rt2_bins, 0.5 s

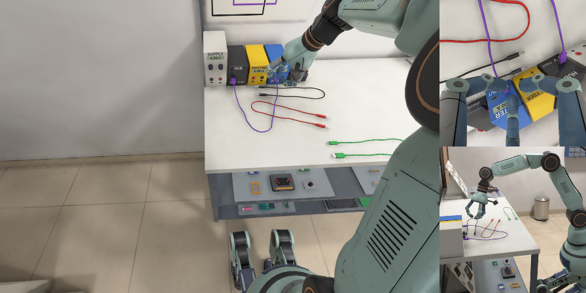R 584 -25 84, 33 27 -91, 70 57 42, 20, tips 0 -18 132, 16 9 133, -15 9 133. Base. Camera 74 205 451, 55 -4 -84, -7 -100 0

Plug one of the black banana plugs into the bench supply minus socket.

0 126 135 118 120 138 198 219 128 128 128 128 128 128 128 128 128 128 128 128
